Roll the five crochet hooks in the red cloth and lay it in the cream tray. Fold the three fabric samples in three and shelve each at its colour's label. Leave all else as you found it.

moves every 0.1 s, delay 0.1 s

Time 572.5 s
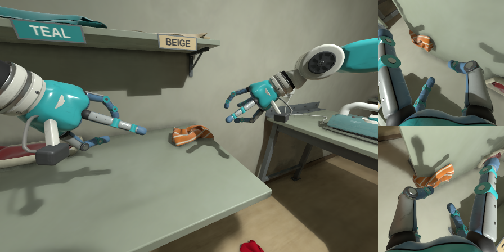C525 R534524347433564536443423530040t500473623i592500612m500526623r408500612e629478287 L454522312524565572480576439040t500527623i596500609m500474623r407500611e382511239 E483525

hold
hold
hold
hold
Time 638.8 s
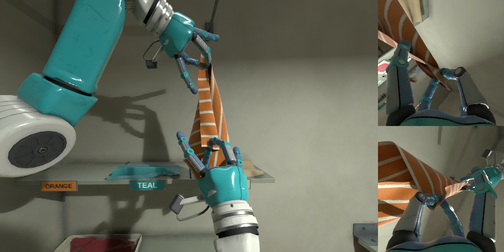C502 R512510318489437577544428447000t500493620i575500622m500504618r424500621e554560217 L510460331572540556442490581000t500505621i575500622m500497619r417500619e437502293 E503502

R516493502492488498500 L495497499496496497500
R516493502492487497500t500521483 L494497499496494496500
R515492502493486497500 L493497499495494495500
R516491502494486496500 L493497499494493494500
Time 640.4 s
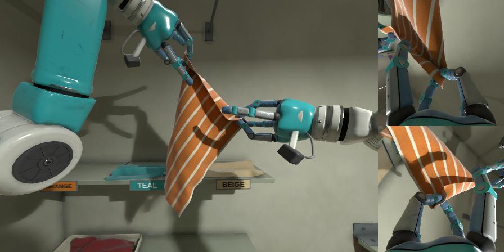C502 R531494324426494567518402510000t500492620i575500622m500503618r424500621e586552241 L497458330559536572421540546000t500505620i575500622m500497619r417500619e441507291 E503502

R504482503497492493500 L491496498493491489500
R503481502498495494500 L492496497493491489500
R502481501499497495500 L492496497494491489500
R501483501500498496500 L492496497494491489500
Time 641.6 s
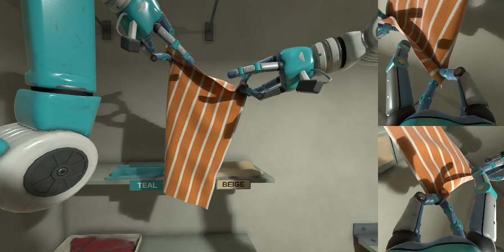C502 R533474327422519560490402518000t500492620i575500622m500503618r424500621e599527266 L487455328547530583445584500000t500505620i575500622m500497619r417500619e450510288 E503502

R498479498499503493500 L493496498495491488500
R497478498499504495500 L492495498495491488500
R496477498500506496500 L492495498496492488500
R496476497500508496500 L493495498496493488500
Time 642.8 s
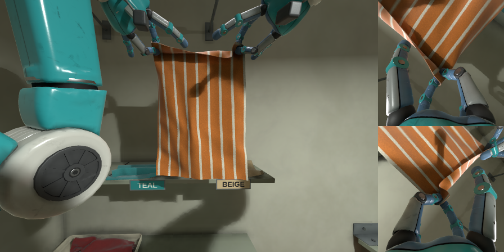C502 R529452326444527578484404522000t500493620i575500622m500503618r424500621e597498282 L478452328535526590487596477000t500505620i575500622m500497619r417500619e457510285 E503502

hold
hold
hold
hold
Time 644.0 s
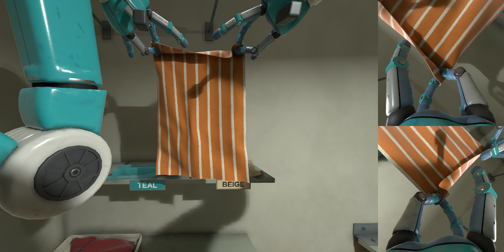C502 R529452326444527578484404522000t500493620i575500622m500503618r424500621e596498282 L478452328535526590488597477000t500505620i575500622m500497619r417500619e457510285 E503502

hold
hold
hold
hold
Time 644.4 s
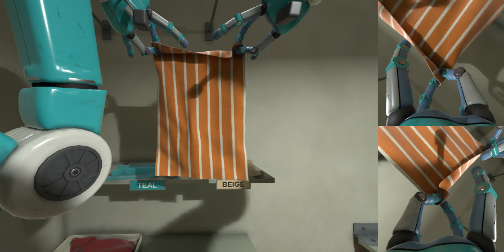C502 R529452326444527578484404522000t500493620i575500622m500503618r424500621e597498282 L479452328535526590488597477000t500505620i575500622m500497619r417500619e457510285 E503502

hold
hold
hold
hold
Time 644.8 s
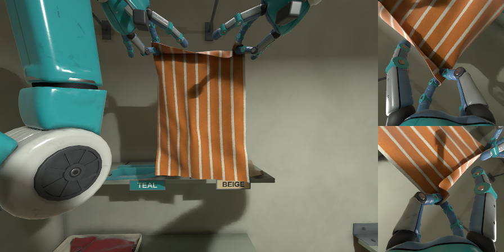C502 R529452326444527578484404522000t500493620i575500622m500503618r424500621e597498282 L479452328535526590488597477000t500505620i575500622m500497619r417500619e457510285 E503502

hold
hold
hold
Le491500504
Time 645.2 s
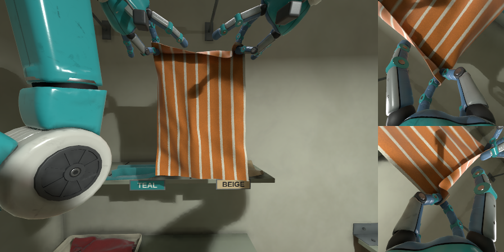C502 R529452326444527578484404522000t500493620i575500622m500503618r424500621e597498282 L478452328535526590488597477000t500505620i575500622m500497619r417500619e457510285 E503502

Le481499508
Le481498508
hold
hold
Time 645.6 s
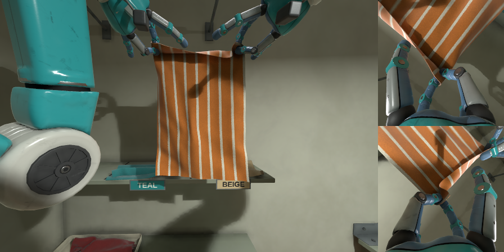C502 R529452326444527578484404522000t500493620i575500622m500503618r424500621e597498282 L478452328535526590488597477000t500505620i575500622m500497619r417500619e452509287 E503502

hold
hold
hold
B500500502
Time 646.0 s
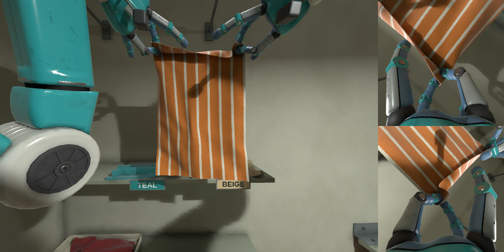C502 R529452326444527578484404522000t500493620i575500622m500503618r424500621e596498282 L478452328535526590488597477000t500505620i575500622m500497619r417500619e451509288 E503502

B503500510
B507500524
L499499500 B510501539
R498499501 L498499501 B513502552
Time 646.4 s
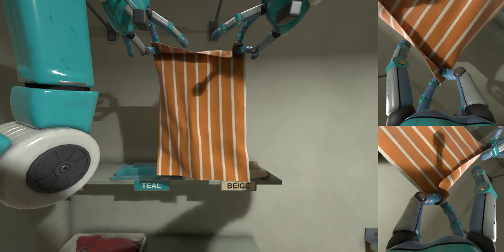C501 R529451326444527578484404522000t500493620i575500622m500503618r424500621e597498280 L479452328535526590488597477000t500505620i575500622m500497619r417500619e452509288 E503502

R498499501 L498499501 B516504560
L498499501 B518505564
B520508562
R499498500 B520510556
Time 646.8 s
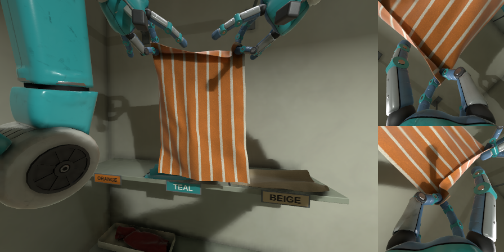C501 R529452326444527578484404522000t500493620i575500622m500503618r424500621e598498278 L478452328535526590488597477000t500505620i575500622m500497619r417500619e453509288 E503502

B519512548
B517514540
B516517531
B513519520
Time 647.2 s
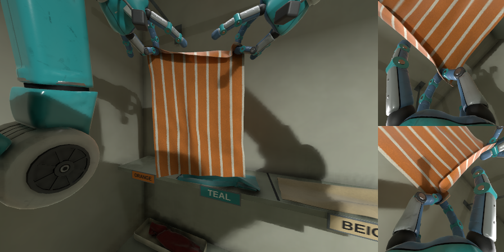C502 R529452326444527578484404522000t500493620i575500622m500502618r424500621e597498279 L478452328535526590488597477000t500505620i575500622m500497619r417500619e452509288 E503502

B510520507
R502498496 L502498497 B507521500
hold
hold
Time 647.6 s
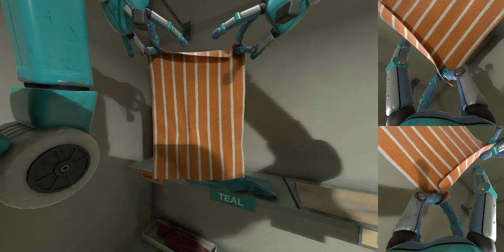C502 R529452326444527578484404522000t500493620i575500622m500502618r425500621e596498282 L478452328535526590488596477000t500505620i575500622m500497619r417500619e451509287 E503502

hold
hold
hold
hold
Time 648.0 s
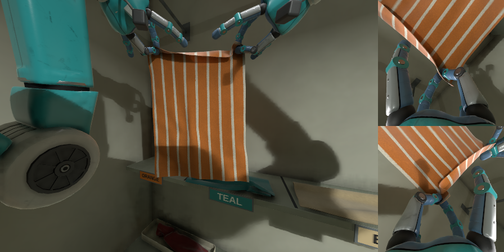C502 R529452326444527578484404522000t500493620i575500622m500502618r425500621e596498282 L478452328535526590488597477000t500505620i575500622m500497619r417500619e451509288 E503502

R500498498
hold
hold
B500500500
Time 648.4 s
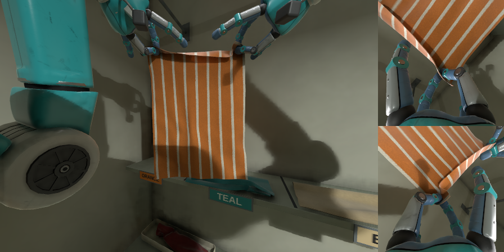C502 R529452326444527578484404522000t500493620i575500622m500502618r425500621e596498282 L478452328535526590488597477000t500505620i575500622m500497619r417500619e451509288 E503502

E504503
E514511
E522518
E520516
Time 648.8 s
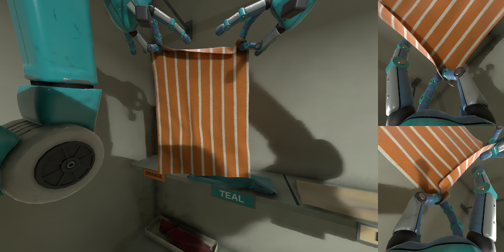C503 R532451325447527580485404522000t500493620i575500622m500502618r425500621e598498279 L481451328538526589487597477000t500505620i575500622m500497619r417500619e453508290 E505503

hold
hold
hold
hold
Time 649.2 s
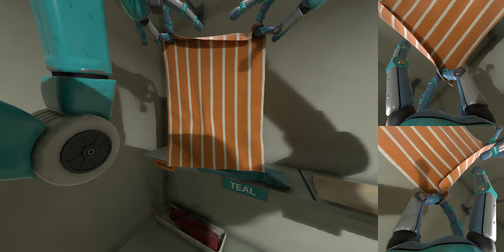C505 R538450323451527583486404523000t500493620i575500622m500502618r425500621e601496273 L487450329543526587486597478000t500505620i575500622m500497619r417500619e457507292 E508506

hold
hold
hold
hold
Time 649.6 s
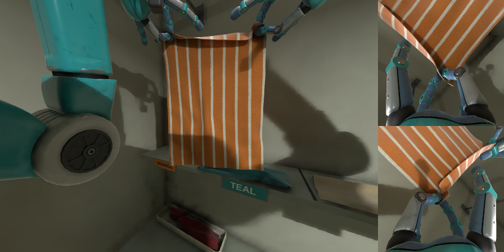C506 R538450323451527583486404523000t500493620i575500622m500502618r425500621e601496273 L487450329543526586486597478000t500505620i575500622m500497619r417500619e457507291 E508506

hold
hold
hold
hold
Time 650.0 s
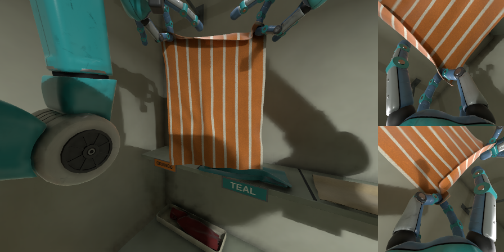C506 R538450323451527583486404523000t500493620i575500622m500502618r425500621e601496273 L487450329543526587486597478000t500505620i575500622m500497619r417500619e457507292 E508506

hold
hold
hold
hold
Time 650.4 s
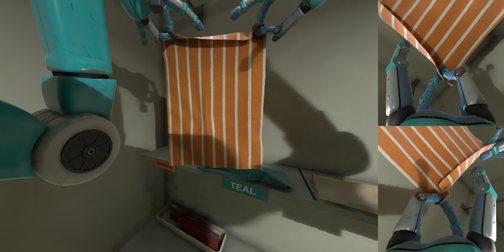C506 R538450323451527583486404523000t500493620i575500622m500502618r425500621e601496273 L487450329543526587486597478000t500505620i575500622m500497619r417500619e457507292 E508506

hold
hold
hold
hold
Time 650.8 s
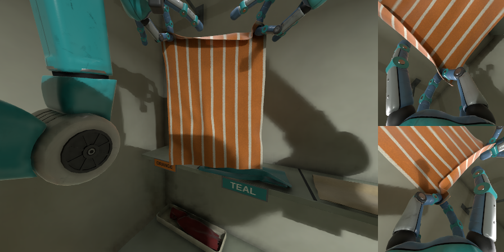C506 R538450323451527583486404523000t500493620i575500622m500502618r425500621e601496273 L487450329543526587486597478000t500505620i575500622m500497619r417500619e457507292 E508506

hold
hold
hold
R498498501500501500500 L498498502
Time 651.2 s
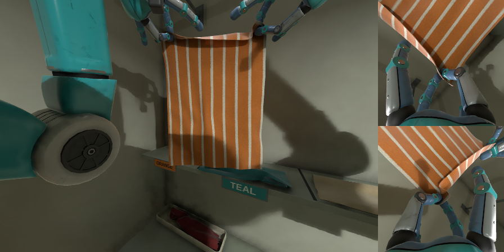C506 R538450323451527583486404523000t500493620i575500622m500503618r425500621e601496273 L487450329543526587486597478000t500505620i575500622m500497619r417500619e457507292 E508506

R496498504500502500500 L496498507
R493498507501503500500 L494497512500499499500
R491497508501503500500 L493497515
R490498509500503500500 L494497516499499499500
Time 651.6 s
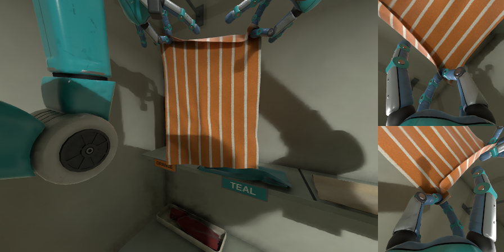C506 R536450325454527585487404523000t500493620i575500622m500503618r425500621e600496274 L486450333542526587487597478000t500505620i575500622m500497619r417500619e455507292 E508506

R491498509500504500500 L494497517
R491497509501504500500 L493497517500498499500
R491497510501504501500 L493498517
R491498511500504501500 L494498517
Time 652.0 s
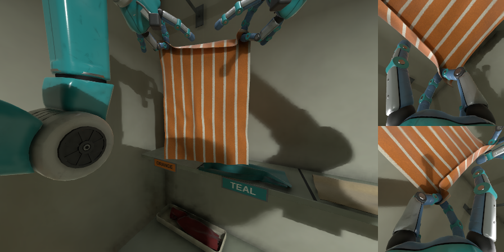C506 R532449330459526587488404523000t500493620i575500622m500503618r425500621e596494276 L483450341541526587488597477000t500505620i575500622m500497619r417500619e453507293 E508506

R491497511500504500500 L493498518500499500500
R491497510500504500500 L493497518
R491498510500504500500 L493497517500498499500
R492499510500504500500 L493497516
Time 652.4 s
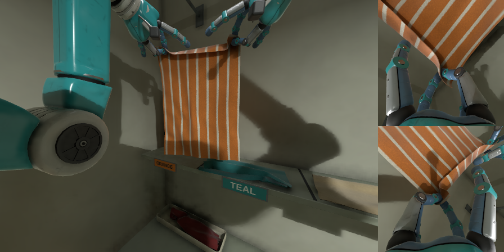C506 R528449335464526590490404524000t500493620i575500622m500503618r425500621e591492278 L480449350540526588489596476000t500505620i575500622m500497619r417500619e450506294 E508506

R492498510501505500500 L493497517
R491498510501505500500 L494497518500499500500
R492498511500504500500 L494499517
R492498511500504500500 L494499517501499499500
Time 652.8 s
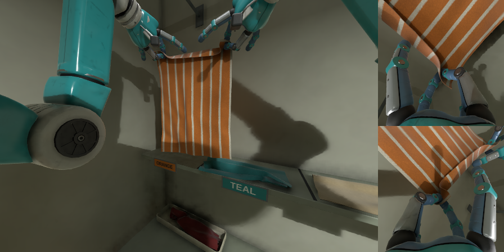C506 R525449341470526592492403524000t500493620i575500622m500503618r425500621e587490280 L477449358539527588489596476000t500505620i575500622m500497619r417500619e448505295 E508506

R492498510500504500500 L494498517501498499500
R490498510500504500500 L493498517
R490498511500505500500 L492498517500499500500
R490499511501505500500 L491499517500499500500
